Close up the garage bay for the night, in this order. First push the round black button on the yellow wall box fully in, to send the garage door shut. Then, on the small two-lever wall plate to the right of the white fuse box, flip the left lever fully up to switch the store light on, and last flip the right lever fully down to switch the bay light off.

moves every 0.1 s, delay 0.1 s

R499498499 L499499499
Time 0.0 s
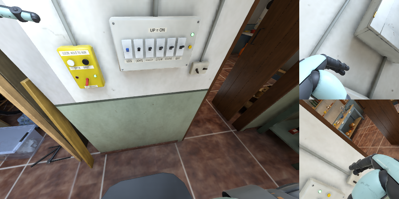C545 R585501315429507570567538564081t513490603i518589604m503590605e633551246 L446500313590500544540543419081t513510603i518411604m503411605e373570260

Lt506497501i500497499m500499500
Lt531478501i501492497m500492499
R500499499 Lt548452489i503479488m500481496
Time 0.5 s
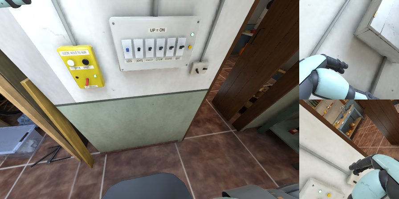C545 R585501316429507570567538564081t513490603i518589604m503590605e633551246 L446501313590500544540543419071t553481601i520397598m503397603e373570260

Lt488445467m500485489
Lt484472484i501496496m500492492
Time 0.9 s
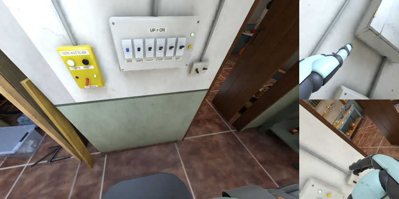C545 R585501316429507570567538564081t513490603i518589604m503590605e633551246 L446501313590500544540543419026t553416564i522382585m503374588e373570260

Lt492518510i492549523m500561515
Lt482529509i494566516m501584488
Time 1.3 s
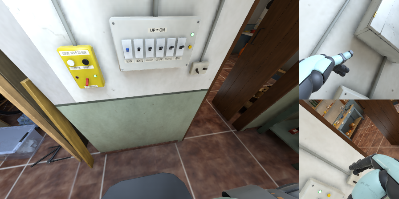C545 R585501316429507570567538564081t513490603i518589604m503590605e633551246 L446501313590500544540543419000t545424572i513436608m504448593e373570260

Lt477537496i500512498
Lt480536494i500508498m500501493
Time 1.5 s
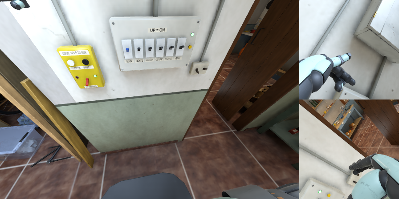C545 R585501316429507570567538564081t513490603i518589604m503590605e633551246 L446501313590500544540543419000t541425575i513447607m505463566e373570260

Lt480537492i500508498
L497503505500497500500t482536493i499507498
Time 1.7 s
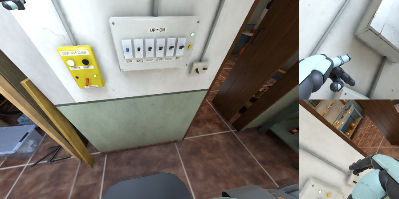C545 R585501316429507570567538564081t513490603i518589604m503590605e633551246 L446501313590500544540543419000t541426576i512448607m505463563e373570260

L494510514500493501500t481538491i498506499
L490517522501489502500t483537491
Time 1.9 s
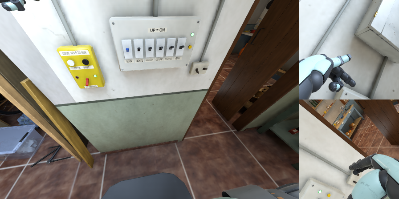C544 R585501316429507570567538564081t513490603i518589604m503590605e633551246 L445502315588501547542543420000t541426576i513448607m505463562e373571261

L488522527501486503500t484537492
L488524528501484502500t483539490i498507498
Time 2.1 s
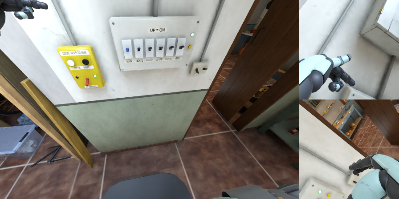C544 R585501316429507570567538564081t513490603i518589604m503590605e633551246 L442507321583502555549545425000t541426576i512445608m505463562e375576261

L489523525502483502500t485537491
L490522522503483502500t485538490
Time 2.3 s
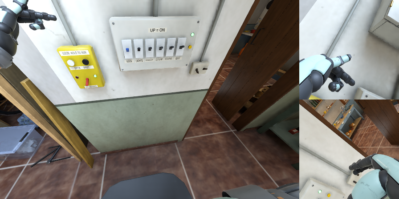C545 R585501316429507570567538564081t513490603i518589604m503590605e633551246 L439512327576503565557546432000t541426576i512447607m505463562e379582263

L491522519503483502500t485539490i497506499
L492521517503483502500t486538491
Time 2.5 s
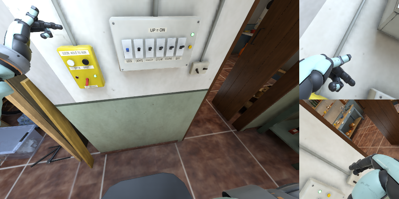C545 R585501316429507570567538564081t513490603i518589604m503590605e633551246 L437518333567502574564549441000t541426576i512447607m505463562e383588264

L493520515503483502500t486538491
L493520514504483501500t486538491i497507498
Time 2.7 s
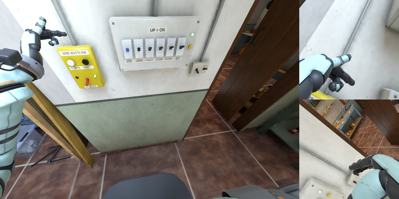C545 R585501316429507570567538564081t513490603i518589604m503590605e633551246 L435523337557502582570551451000t541426576i512444608m505463562e387593266

L494519513504483501500t485539490
L494519511504483501500t485539490i497507498
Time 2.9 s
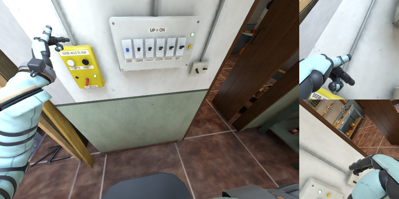C545 R585501316429507570567538564081t513490603i518589604m503590605e633551246 L433527340546499589575553462000t541426576i512446607m505463562e393599266

L495518510505483501500t486538491e521519500
R499498498 L496518509505484501500t486538491
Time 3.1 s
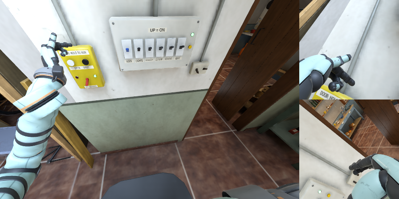C545 R585501316429507570567538564081t513490603i518589604m503590605e633551246 L432532343534497594579555473000t541426576i512446607m505463562e398603266

L496517507504484501500t485540489
L495517506504483501500t486538490i497506499
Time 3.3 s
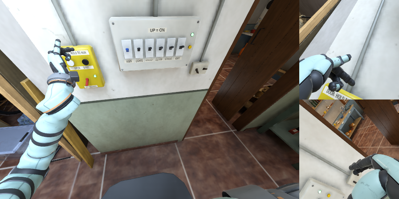C545 R585501316429507570567538564081t513490603i518589604m503590605e633551246 L431536346522494597581557485000t541426576i512446607m505463562e403607266

L496517506505483500500t486538491
L497516505506484500500t485539490e519510501
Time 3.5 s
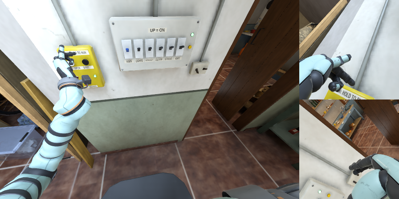C545 R585501315429507570567538564081t513490603i518589604m503590605e633551246 L429540347509491599582557498000t541426576i512445608m505463562e408610266

L497516505505484501500t486538491i497507498e517507502
L497516504505484500500t486538490e519507503
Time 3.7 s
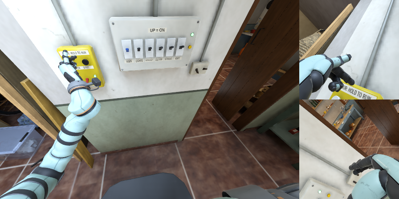C545 R585501315429507570567538564081t513490603i518589604m503590605e632551246 L429544349497486599581558510000t541426576i512445608m505463562e411612266

L497516503505484500500t485539490i497507498
L498514502505486500500t485539490
